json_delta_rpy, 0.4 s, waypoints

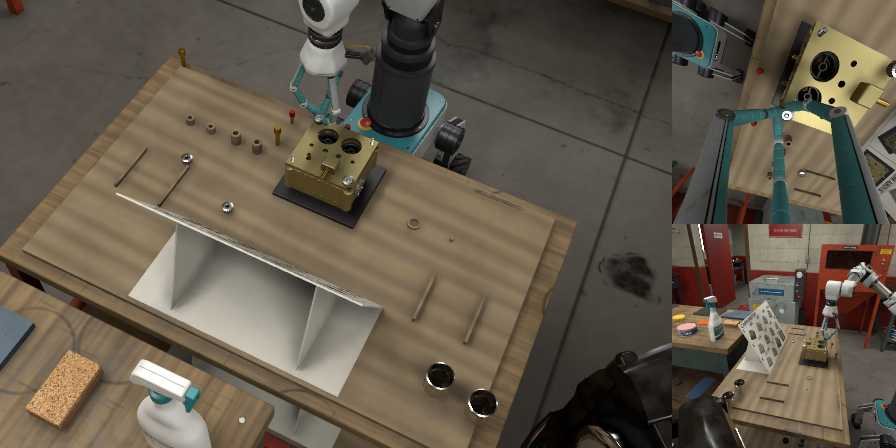R 557 49 125, -1 0 -100, 100 -6 -1, 8, tips 0 -8 197, 14 1 198, -7 -8 194. Base. Camera 1451 535 1250, -51 -24 -83, -51 86 7

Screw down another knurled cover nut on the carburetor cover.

{"arm": {"position": {"x": 3.7, "y": 0.7, "z": -2.8}, "rotation": {"roll": 0.2, "pitch": -0.2, "yaw": -11.4}, "grip": 0.03, "thumb": {"thumb_x": 0.0, "thumb_y": 13.7, "thumb_z": -5.2}, "index": {"index_x": -23.7, "index_y": -5.3, "index_z": -8.0}, "middle": {"middle_x": 16.0, "middle_y": 1.2, "middle_z": -3.9}}, "base": {"forward": -0.4, "left": -0.1, "turn_left": 0.0}}
